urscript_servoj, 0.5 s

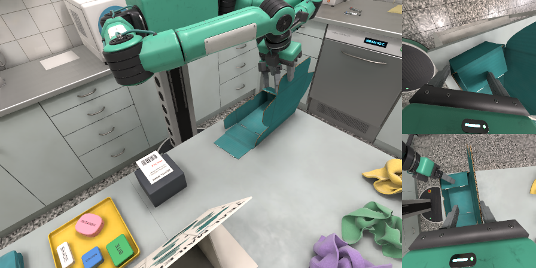R joints 97 15 -86 89 -74 76 -27, 570 91 243, -6 37 -93, 99 17 0, 51. L joints 70 62 -85 141 -129 75 -30, 445 204 81, 41 -16 -90, 84 -33 44, 92. Torso joints 651. Camera 997 -460 625, -64 35 -68, 55 83 -10
servoj([1.6906, 0.2650, -1.5063, 1.5478, -1.2915, 1.3196, -0.4637]) # right
rq_move(137) # right
servoj([1.2165, 1.0874, -1.4862, 2.4549, -2.2429, 1.3083, -0.5231]) # left
rq_move(43) # left
set_torso([0.651])

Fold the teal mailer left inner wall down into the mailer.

servoj([1.6928, 0.2745, -1.5046, 1.5770, -1.2909, 1.3176, -0.4447]) # right
servoj([1.2211, 1.0777, -1.4870, 2.4469, -2.2235, 1.3202, -0.5271]) # left
rq_move(36) # left
